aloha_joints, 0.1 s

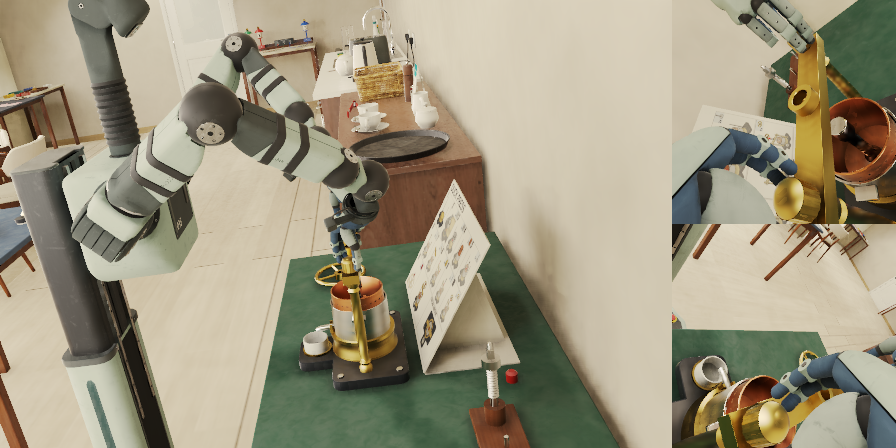R joints 132 19 23 95 -9 -57 -105, 454 -100 264, 0 1 -100, -49 87 0, 42, tips 12 12 105, 20 67 105, 5 67 105, -9 33 55. L joints 144 26 23 122 4 -6 -58, 453 101 260, 0 0 -100, -57 82 0, 42, tips 12 -12 104, 20 -66 105, 5 -67 105, -9 -34 55. Torso joints 726. Base. Camera 517 -1233 759, -6 94 -34, 99 1 -15
[2.516, 0.462, 0.400, 2.132, 0.067, -0.107, -1.010, 0.52, 0.012, -0.012, 0.104, 0.020, -0.066, 0.105, 0.005, -0.067, 0.105, -0.009, -0.034, 0.055, 2.312, 0.326, 0.395, 1.660, -0.165, -0.991, -1.838, 0.52, 0.012, 0.012, 0.105, 0.020, 0.067, 0.105, 0.005, 0.067, 0.105, -0.009, 0.033, 0.055, 0.726, 0.000, 0.000, 0.000]

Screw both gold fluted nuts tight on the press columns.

[2.570, 0.341, 0.456, 2.244, 0.251, 0.164, -0.497, 0.52, 0.013, -0.011, 0.104, 0.020, -0.066, 0.105, 0.005, -0.067, 0.105, -0.009, -0.034, 0.055, 2.253, 0.174, 0.348, 1.498, -0.268, -1.257, -2.076, 0.52, 0.012, 0.012, 0.105, 0.019, 0.068, 0.105, 0.005, 0.067, 0.105, -0.009, 0.034, 0.054, 0.726, 0.000, 0.000, 0.000]
